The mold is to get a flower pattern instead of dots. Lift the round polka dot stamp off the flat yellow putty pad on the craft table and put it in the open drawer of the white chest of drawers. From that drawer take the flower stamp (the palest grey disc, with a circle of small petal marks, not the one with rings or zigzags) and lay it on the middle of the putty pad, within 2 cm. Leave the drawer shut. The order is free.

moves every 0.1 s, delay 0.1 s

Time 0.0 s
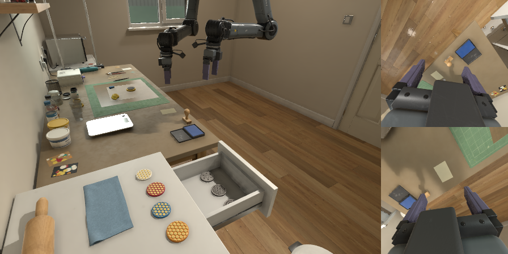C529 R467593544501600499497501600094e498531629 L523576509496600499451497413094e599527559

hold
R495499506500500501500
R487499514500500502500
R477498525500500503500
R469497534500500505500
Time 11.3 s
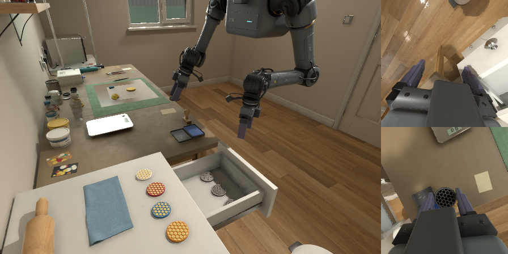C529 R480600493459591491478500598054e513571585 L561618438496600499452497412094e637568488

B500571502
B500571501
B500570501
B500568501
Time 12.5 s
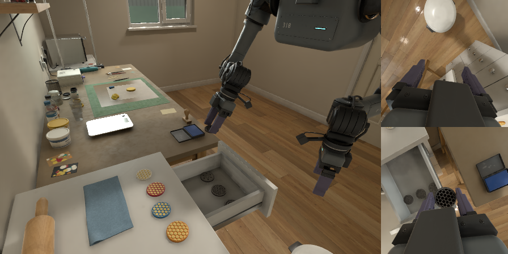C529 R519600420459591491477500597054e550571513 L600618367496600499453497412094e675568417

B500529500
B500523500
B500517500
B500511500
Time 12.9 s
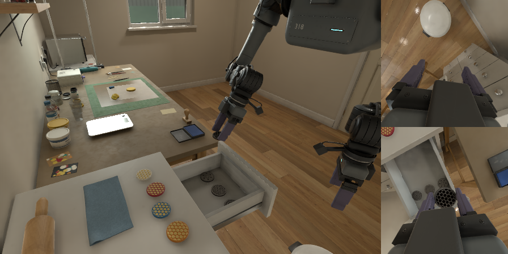C529 R524600411459591491477500597054e555571504 L606618357496600499453497412094e681568408

B500505500
hold
hold
hold
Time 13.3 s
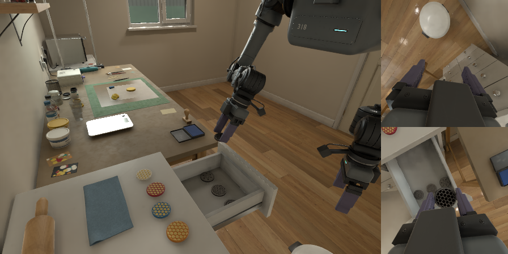C529 R525600410459591491477499597054e556571503 L606618356496600499453497412094e681568407

hold
R495508494
R490517487500499500500
R485526479
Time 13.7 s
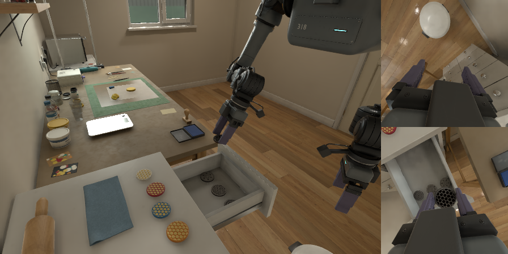C529 R523604408459591491476499597054e555571501 L606618356496600499453497412094e681568407

R482532474499499500500
R479535472499498500500
R479536472
R479537471500498499500
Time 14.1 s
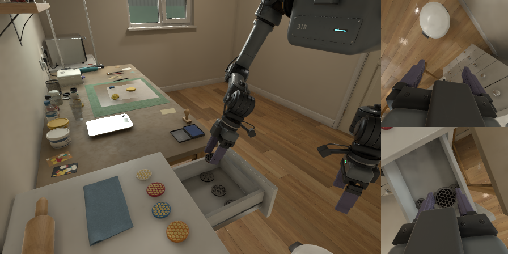C529 R514619396459591490475499597054e551568490 L606618356496600499453497412094e681568407

R480536472
R483532477499498500500
R486528483
R490522489
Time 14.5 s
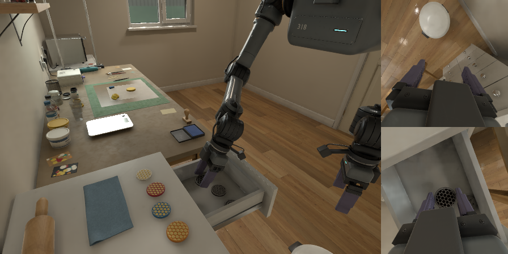C529 R506634386460591489472499596054e549565477 L606618356496600499453497412094e681568407

R493516492
R495515495
R496515496
R496515497
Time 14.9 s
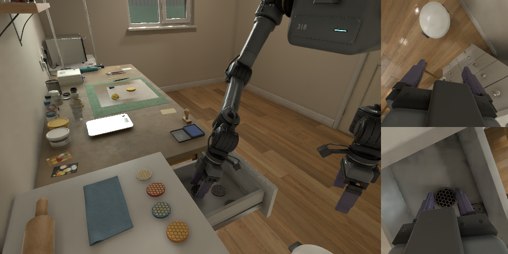C529 R503641383460591489472500596054e549563472 L606618356496600499453497412094e681568407

R496513497500500500521
R498507499
hold
hold
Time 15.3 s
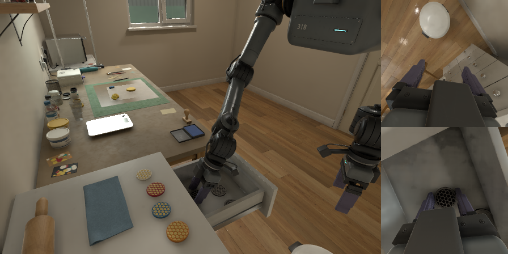C529 R503645382460591489472500596064e550562469 L606618356496600499453497412094e681568407

hold
hold
hold
R499501500
hold
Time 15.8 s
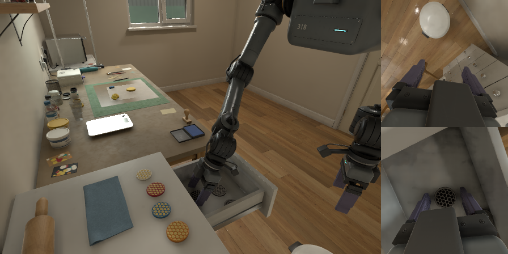C529 R502645382460591489472500596075e550561469 L606618356496600499453497412094e681568407

hold
hold
R501488501
R503478502
R504477506500505500500
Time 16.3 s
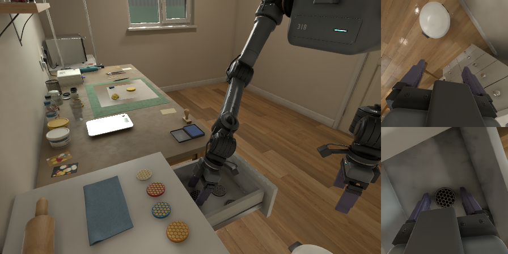C529 R503641382460591488472500596075e549562472 L606618356496600499453497412094e681568407

R505482509500510500500
R505488510500514499500
R504494510500516499500
R505496510500518500500
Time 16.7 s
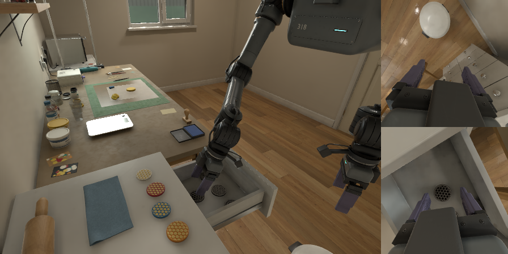C529 R505634386459591495488500599075e551564474 L606618356496600499453497412094e681568407

R506497512500518500500
R505498512500518500500
R505498512500518500500
R505497511500517500500
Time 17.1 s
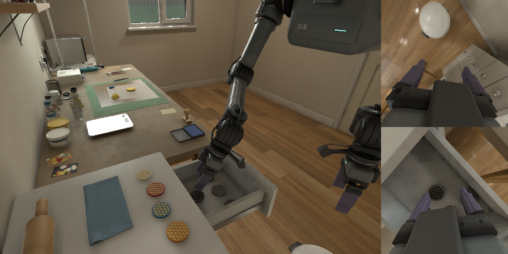C529 R507633392460591506516501599075e552565474 L606618356496600499453497412094e681568407

R506498512500517499500
R506498512500518499500
R506499512501518500500
R506500512501518500500
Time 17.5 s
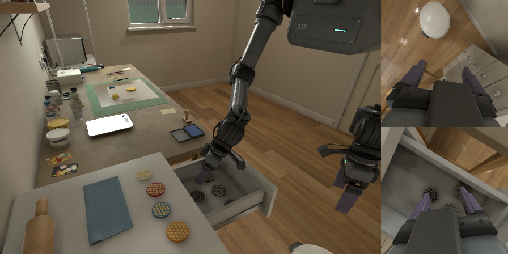C529 R509632397464592516542501591075e553565473 L606618356496600499453497412094e681568407

R506500511500518500500
R506502510500517500500
R506503510500517499500
R507504510500518499500
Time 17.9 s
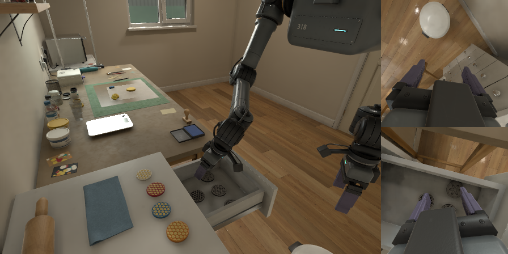C529 R512633401469592525565501576075e555565471 L606618356496600499453497412094e681568407

R507504509500517500500
R507505508500516500500
R506506507500515500500
R505505505500512500500
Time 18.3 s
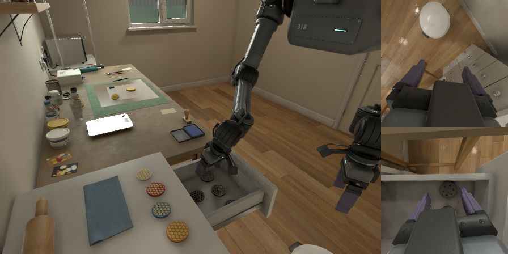C529 R515635405478592532582501557075e556565469 L606618356496600499453497412094e681568407

R503503503500508500500
R501502502500504500500
hold
hold
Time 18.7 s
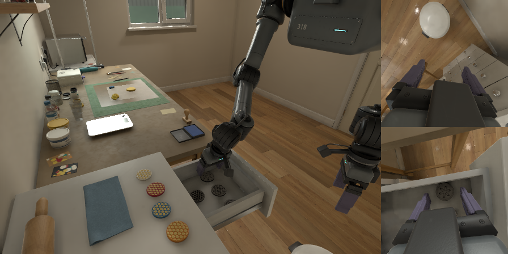C529 R516636407481592534588500548075e557565468 L606618356496600499453497412094e681568407

hold
R499507501
R498514504500500499500
R498516505
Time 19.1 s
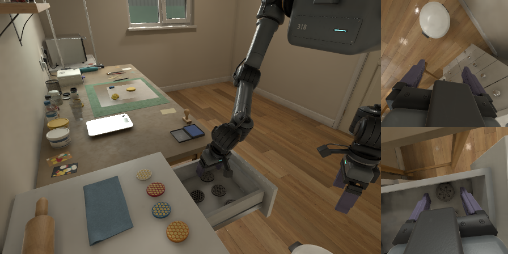C529 R516639407482592534588500548075e558565468 L606618356496600499453497412094e681568407

R497514504e501500499
R498512503e500500499
R499510503e501500499
R500505501500500500500e500500499
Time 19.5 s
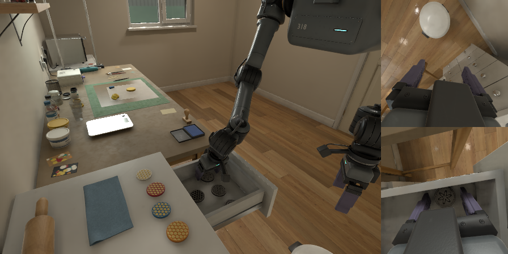C529 R515645409482592534588500548075e559565467 L606618356496600499453497412094e681568407

Re500500499
hold
R500500499500500500471
hold
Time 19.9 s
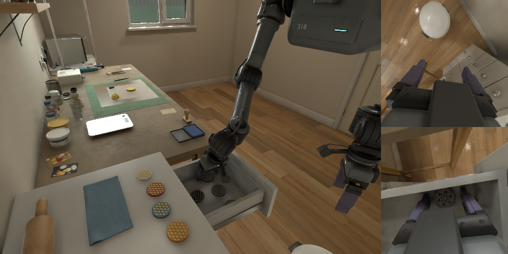C529 R515645409482592535588499548075e559565467 L606618356496600499453497412094e681568407

hold
hold
hold
hold
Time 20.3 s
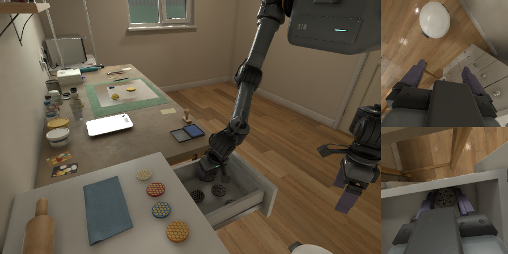C529 R515645409482592535588499548054e559565467 L606618356496600499453497412094e681568407

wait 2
L497502503498504501460
L494504506496508502460
L491506509494511502460
R500499500 L489507512493514503460
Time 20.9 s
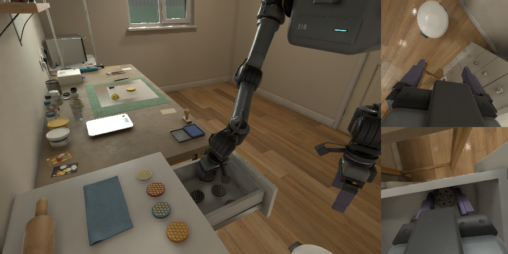C529 R515645409482592535588499548054e559565467 L604619358494600495446492416082e684567406

R501491497 L488507513493515504460
R503481495 L487508514492516504460
R503473493500496500500 L486508513492516504460
R502467493500491500500 L487507512492516504460
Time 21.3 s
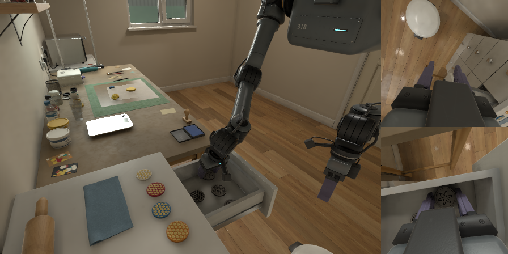C529 R516639407482592534587500548054e557565469 L599622364486598485429480433036e692564397

R500460496501487500500 L486507514492516504471
R498456500501484500500 L486507514492516504500
R492461510500482500500 L485507514492516504500
R485470524500481500500 L486508515493516504500
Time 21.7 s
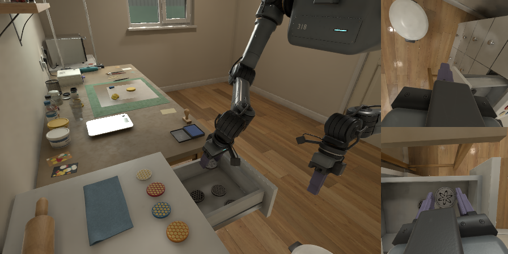C529 R516621406474592529575500566054e550565479 L593626369476595478416468455000e692561372

R479480536501482500500 L487508516493516504500
R475487543501482500500 L488507516492516504500
R473490545500481500500 L487506513492516504500
R473490545500481500500 L485507513492516503500
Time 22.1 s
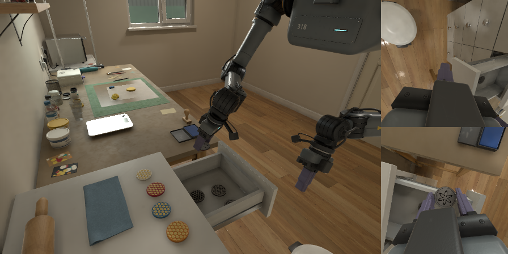C529 R506613422467592521553500585054e548568500 L587629376465590474411459481000e685562363

R474489545501482500500 L485507514492516503500
R473489545501482500500 L484506514492516504500
R474489544500482500500 L484505512492516504500e489504496
R475489544500482500500 L484505512492516504500
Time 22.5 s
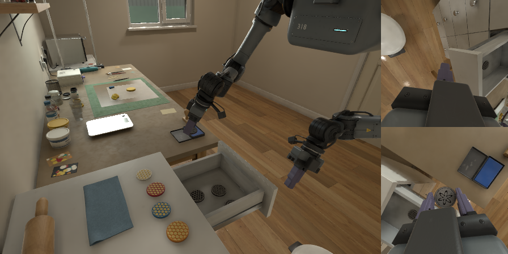C529 R494608442463592511527500596054e557570517 L580632382453584473412454509000e680564363

R474489543500481501500 L483505512492516504500
R474489543500481501500 L483504512492516504500
R475489543500483501500 L483504511493515503500
R478490539500484500500 L484504509493514503500
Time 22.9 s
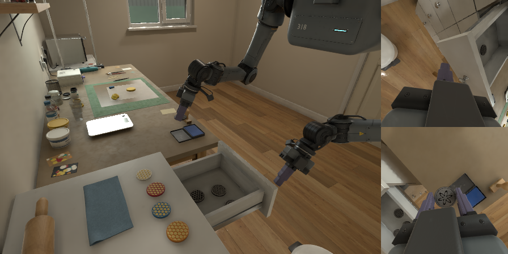C529 R483603461461592499499500600054e575576513 L572634387442578476420452536000e676566362

R483493530501487500500 L487502507494511503500
R488495520501492501500 L492501505496508502500
R493497510500496500500 L496501503
R498499502500499500500
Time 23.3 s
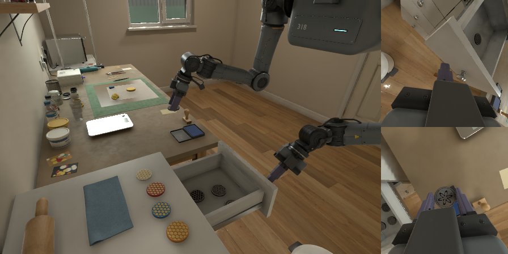C529 R476600474461592493482500598054e580577502 L567635390436574479428453551000e673566361

hold
hold
L493500496
L485500492
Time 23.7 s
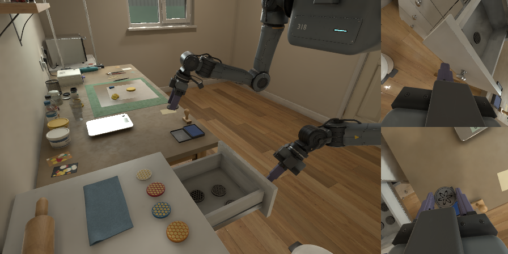C529 R476600474461592493482500598054e580577503 L567635390436574479428453551000e673566361

L481500490e488501494
L480499489
L474500486
L466500481
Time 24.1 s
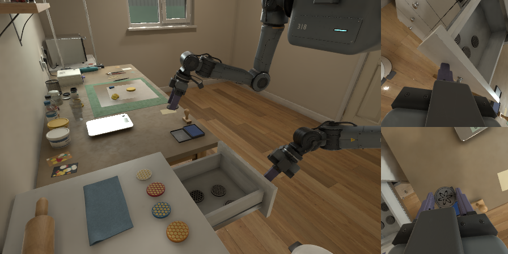C529 R476600474461592493482500598054e580577503 L559635385437574479428453551000e667567359

L460499478
L458499478e474504497
L458499477e472504497
L458498477e472504500
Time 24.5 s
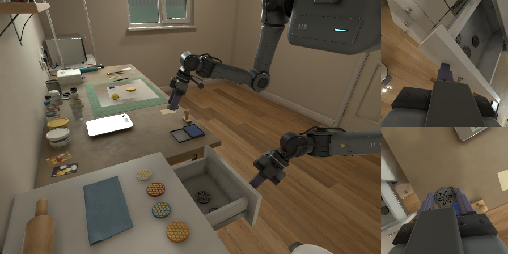C529 R476600473461592493482500598054e580577503 L542635376437575479428453551000e656569358

L458498477e471503502
L458498477e469502503
L458499477e467501503
L458499478e465499503
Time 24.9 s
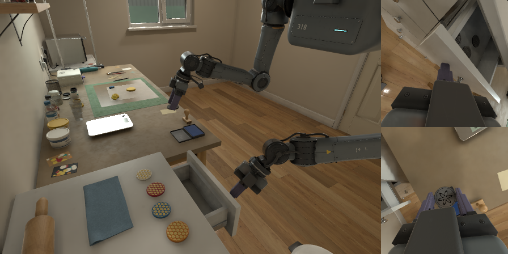C529 R476600474461592493482500598054e580577503 L524635367437575479428453551000e642570359

L460499479e465497503
L463499481
L472499485
L480499489
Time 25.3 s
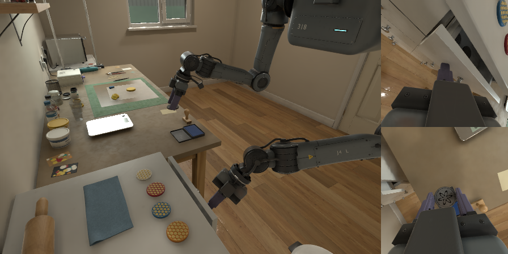C529 R476600473461592493482500598054e580577503 L508635358437574479428453551000e628569361

L486499492500500500500
L488499494
L489499494
L490499495
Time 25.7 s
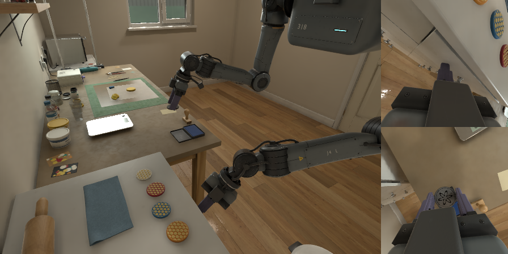C529 R476600473461592493482500598054e580577503 L502635355437575479428453551000e622567362

L494500497
hold
hold
hold
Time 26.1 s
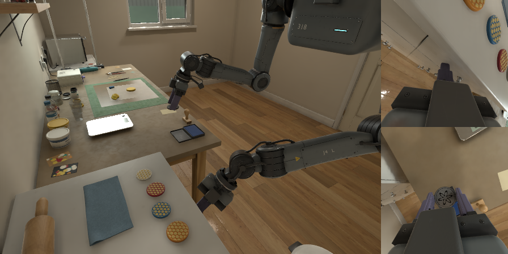C529 R476600473461592493482500598054e580577503 L500635354437575479428453551000e621567362

L508495504
L519489508500500500540
L532480511501499498540e532504490
L538472510502498495540
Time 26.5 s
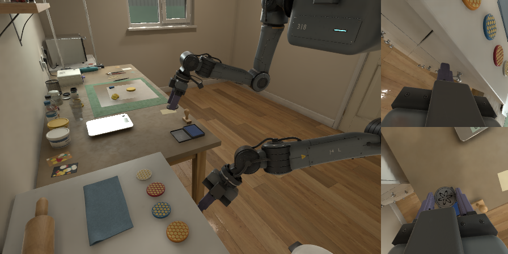C529 R476600474461592493482500598054e580577502 L508630357438575479427453550000e630569360

L537465506503497492540
L535461503504497490540
L534460501504497490540
L532463500503497490540
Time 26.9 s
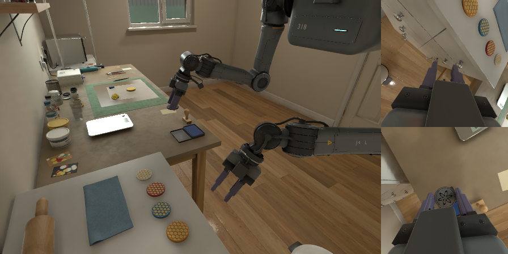C529 R476600473461592493482500598054e580577502 L523613359448584481420460544051e641572363

L525472499502497492540
L517481499502498494529
L509490499
L503498500500499499500
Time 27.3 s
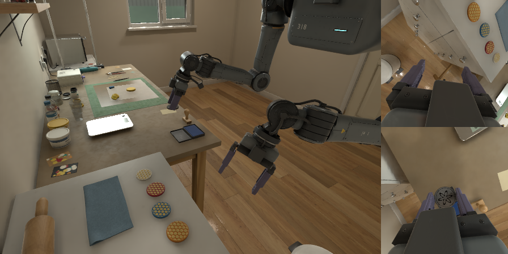C529 R476600474461592493482500598054e580577503 L532604359456588482415466541094e641575377

hold
hold
hold
hold
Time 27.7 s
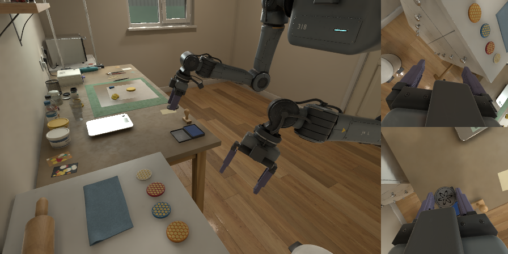C529 R476600473461592493482500598054e580577503 L532604358456588482415466541094e641575376

hold
L500500501
hold
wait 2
B500498500
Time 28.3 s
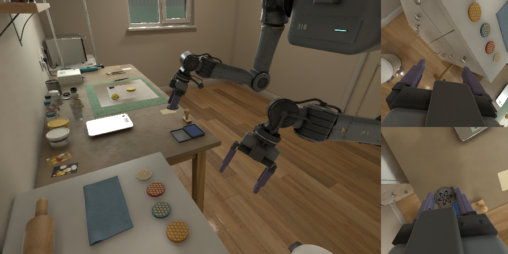C529 R476600473461592493482500598054e580577503 L532604359456588482415466541094e641575376

B500494500
B500488500
B500481500
B500475500
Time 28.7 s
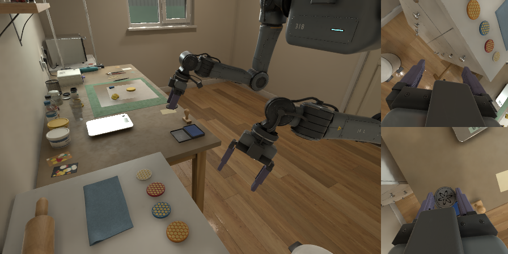C529 R474600477461592493482500598054e578577507 L529604363456588482415466541094e639575380

B500469500
B500463500
B500458500
B500453500
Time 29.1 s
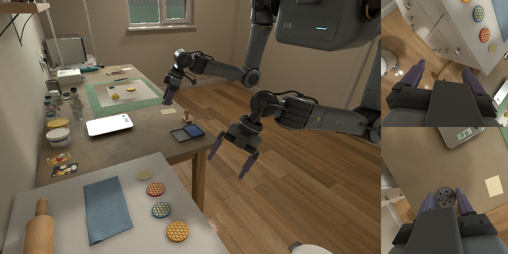C529 R466600491461592493482500598054e570577521 L522604377456588482415466541094e631575394

B500448500
B500444500
B500440499
B500437499
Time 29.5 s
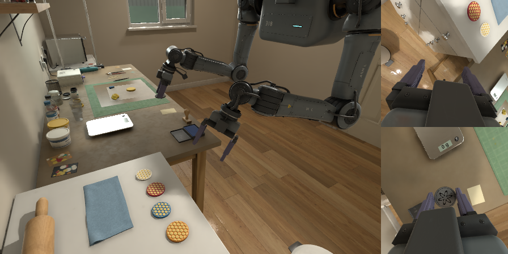C529 R454600513461592493482500598054e558577542 L510604398456588482415466541094e619575416

B500434500
B500432500
B500430500
B500429500
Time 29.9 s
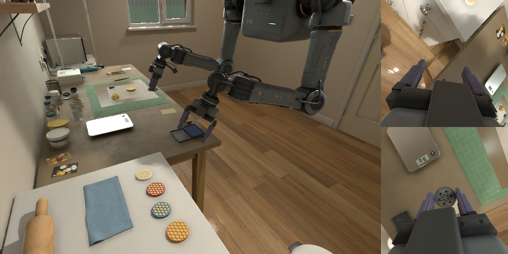C529 R440600540461592493482500598054e544577569 L495604425456588482415466541094e605575442

B500428500
B499428500
B499429500
L500500500 B500430499
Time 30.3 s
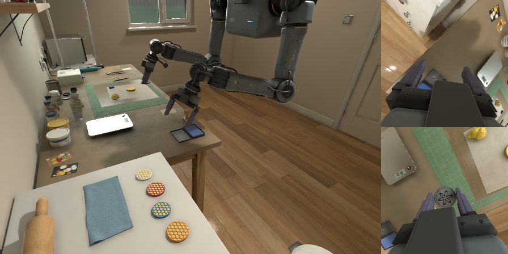C529 R425600568461592493482500598054e529577597 L480604453456588482415466541094e590575470

B500432499
B500434500
B500437500
B500440500
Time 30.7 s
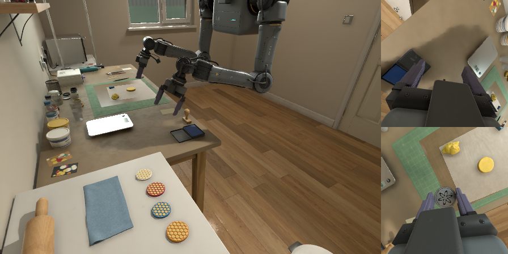C529 R411600594461592493482500598054e515577623 L466604479456588482415466541094e575575496

B500444500
B500448500
B500453500
B500458500
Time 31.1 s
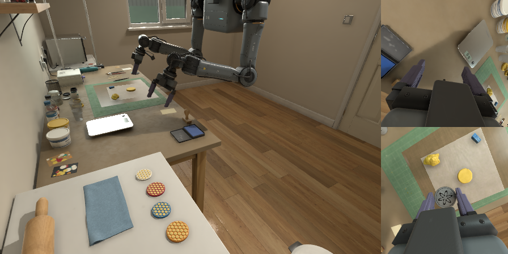C529 R399600615461592493482500598054e503577643 L454604500456588482415466541094e564575517

B500463500
B500469500
B500475500
B500481500
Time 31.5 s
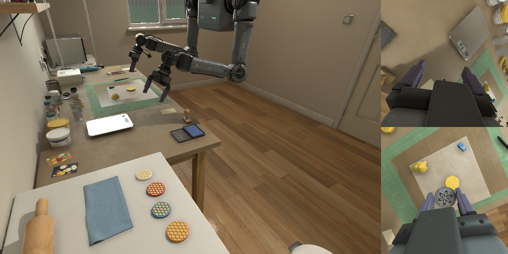C529 R392600627461592493482500598054e497577656 L448604512456588482415466541094e558575529

B500487500
B500494500
hold
hold
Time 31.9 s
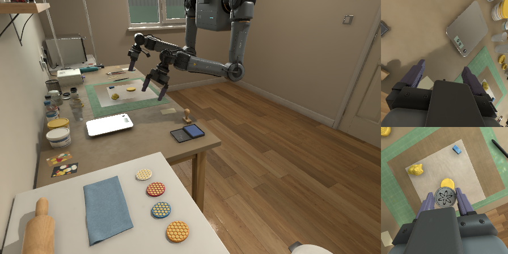C529 R391600630461592493482500598054e495577659 L446604515456588482415466541094e556575532

hold
hold
hold
hold
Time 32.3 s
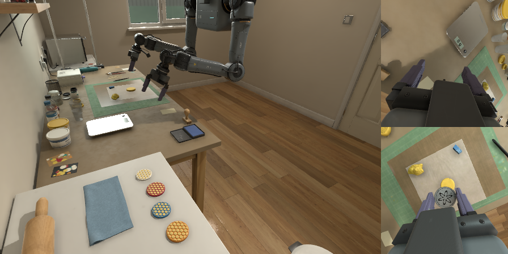C529 R391600630461592493482500598054e495577659 L446604515456588482415466541094e556575532

hold
R500502500
R498510501
R496520501
R494531501
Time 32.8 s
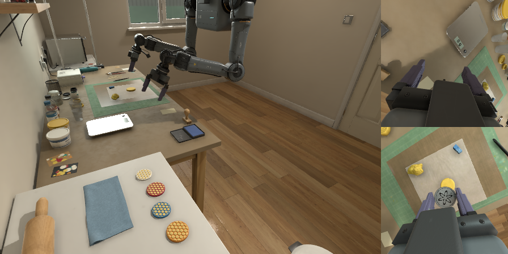C529 R390603630461592493482500598054e495577659 L446604515456588482415466541094e556575532

R493539502
R492542502
R492540502
R493532502
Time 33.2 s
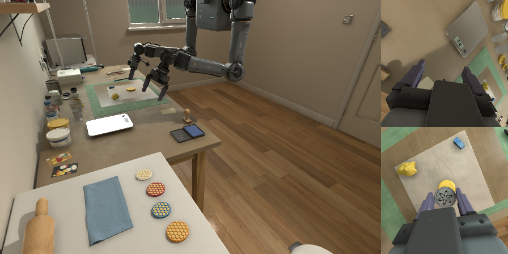C529 R387620631462592493482500598054e495577659 L446604515456588482415466541094e556575532

R495523501
R497517500
R498514500
R498512500
